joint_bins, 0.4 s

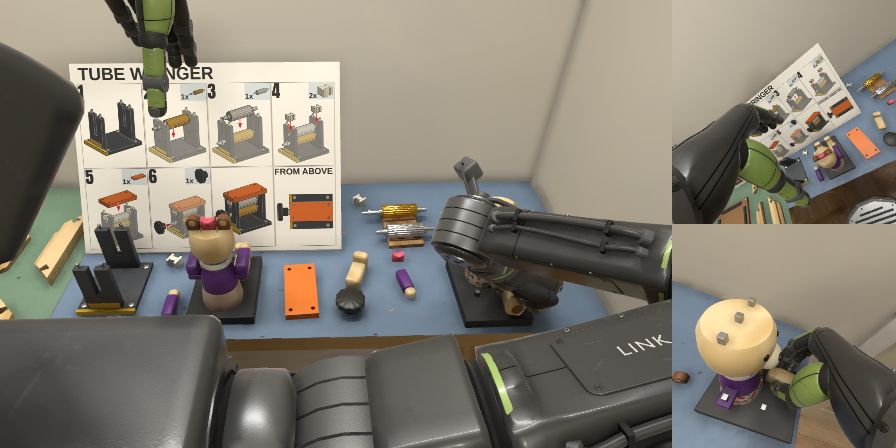R joints -7 106 -7 132 51 -86 150, 371 -472 41, 37 -3 -93, -4 -100 2, 15, tips 16 33 124, 25 62 125, 4 63 125, -10 43 56, -22 42 51. L joints 137 6 -78 89 100 -103 85, 355 -63 361, 0 0 -100, -100 0 0, 96, tips 15 12 123, 21 -106 124, 4 -106 125, -13 -107 122, -28 -104 102. Torso joints 283. Camera -109 -205 546, 78 -3 -62, -4 -100 0

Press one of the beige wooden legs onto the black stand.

112 127 142 124 131 127 122 0 128 128 128 128 128 128 128 128 128 128 128 128 128 128 128 128 128 128 128 128 128 128 255 128 128 128 128 128 128 128 128 128 128 128 128 128 128 128 128
